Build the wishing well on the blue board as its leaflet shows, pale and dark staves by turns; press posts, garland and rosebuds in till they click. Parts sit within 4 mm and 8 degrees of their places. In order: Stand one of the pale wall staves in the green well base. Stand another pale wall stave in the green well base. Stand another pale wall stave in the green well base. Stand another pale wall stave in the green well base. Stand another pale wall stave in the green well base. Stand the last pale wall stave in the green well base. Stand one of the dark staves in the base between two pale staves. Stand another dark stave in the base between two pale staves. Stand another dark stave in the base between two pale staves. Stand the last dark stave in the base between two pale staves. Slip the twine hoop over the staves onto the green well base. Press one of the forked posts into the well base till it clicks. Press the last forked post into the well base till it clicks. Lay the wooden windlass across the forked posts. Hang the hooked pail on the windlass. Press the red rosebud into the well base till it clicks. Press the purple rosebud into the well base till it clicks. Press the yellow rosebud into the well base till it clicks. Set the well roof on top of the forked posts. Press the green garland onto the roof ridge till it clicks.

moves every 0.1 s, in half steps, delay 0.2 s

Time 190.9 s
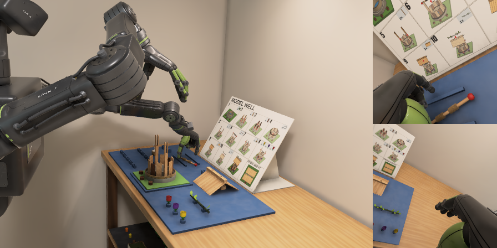C515 R484549511500600500599500515096t515488623i521606624m504606625r487607622l472604602e468524434 L506636644494600507423500436050t515498624i515410625m506456574r490459566l478461559e414578618

Lt501488489i501509492
Lt501488495i501510499
Lt501491498i502512500
Lt501491499i501505500
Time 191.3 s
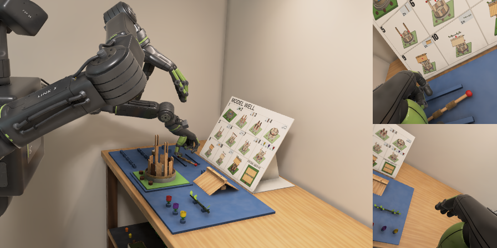C515 R484549511500600500599500515096t515488623i521606624m504606625r487607622l472604602e468524434 L505637644499600500422500437028t516484608i516424608m506456574r490459566l478461559e410578620

Li501505500
Lt500495500i500503500
Lt499506500i500504499m500500499
Lt499504500i500504499m500500497r500500497l501500498
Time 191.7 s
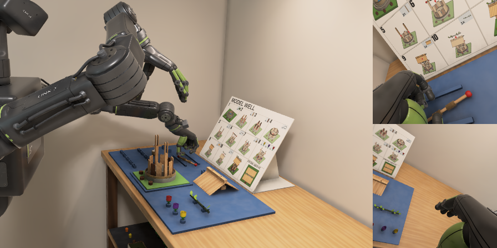C515 R484549511500600500599500515096t515488623i521606624m504606625r487607622l472604602e468524434 L505637644499600500422500437011t517472606i518434608m506456574r490459566l478461559e410578620

Lt500506500i500499501m500500498
Lt501505506i498493509m500500498
Lt501514515i497478517m500501500r499500500
Lt500526517i497466515m500500502r500500502l500500501
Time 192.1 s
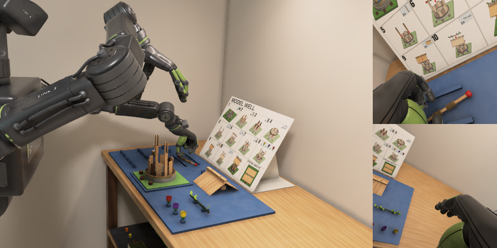C515 R484549511500600500599500515096t515488623i521606624m504606625r487607622l472604602e468524434 L505637644499600500422500437013t517475606i518438607m506456572r490459564l479461557e410578620

Lt500526511i500467506r500500502l500500502
Lt500521502i501481499r500500502
Lt498510498i501493498m500500501
Lt498506498i500498499r500500501l500500501
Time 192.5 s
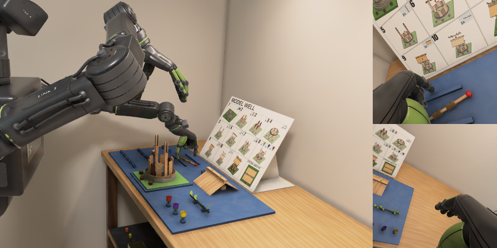C515 R484549511500600500599500515096t515488623i521606624m504606625r487607622l472604602e468524434 L505637644499600500422500437056t517501625i514402626m506456573r490460565l479461558e410578620

Lt498503499
Lt499493501i500507501
L500496496t499485502i499511502
L502496492t500484501i500514501
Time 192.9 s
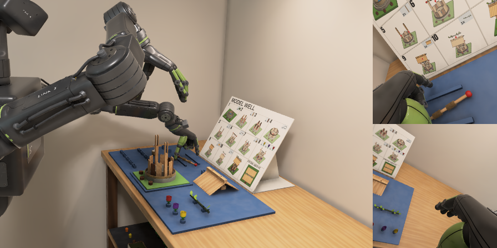C515 R484549511500600500599500515096t515488623i521606624m504606625r487607622l472604602e468524434 L505637644499600500422500437071t516512623i515395624m506456574r490460566l479461560e410578620

L505496490t500488500i500514501
L505496490t500490500i500512500
L505496490t500487500i500512500
L504496488t500488500i500511500
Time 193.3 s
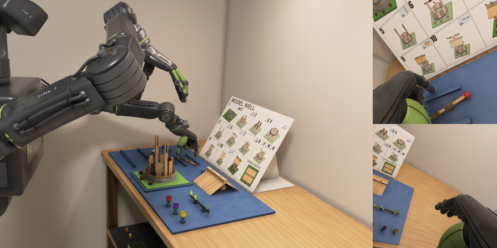C515 R484549511500600500599500515096t515488623i521606624m504606625r487607622l472604602e468524434 L505637643499600500422500437049t515496625i515409625m506456574r490460566l479461560e411579619

L503496491t500490500i500512500
L502498492t500491500i500512500
L501498494t500491500i500511500
Lt500491500i500506500
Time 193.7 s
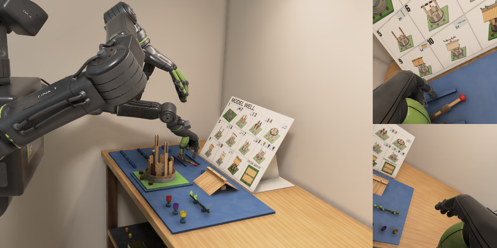C515 R484549511500600500599500515096t515488623i521606624m504606625r487607622l472604602e468524434 L507637641499600500422500437025t515481625i515426626m506457574r490460566l479461560e412579619

Lt500495500i500504500
Lt500499499i500503499
Lt500495498i501507498m500500498r500500498l500500498
Lt500498500i500501500m499500500r500501500l500501500
